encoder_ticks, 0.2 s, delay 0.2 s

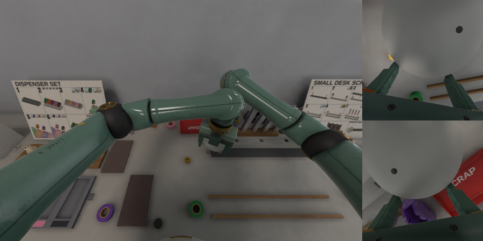R joints 70 30 -57 95 117 -139 -49, 522 -175 140, 2 -1 -100, 43 90 -1, 82. L joints 85 -8 -83 82 117 -119 104, 403 -118 140, -3 0 -100, -43 -90 1, 82. Torso joints 293. Base. Head 0 47. Camera 164 0 548, 68 0 -73, 0 -100 0
2846,2394,1403,3129,3383,472,1492,82,3016,1955,1102,2985,3379,691,3232,82,293,0,0,2048,2049,2583

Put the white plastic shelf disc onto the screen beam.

2843,2392,1399,3130,3395,475,1493,80,3014,1954,1102,2978,3358,694,3228,80,294,0,0,2048,2048,2583
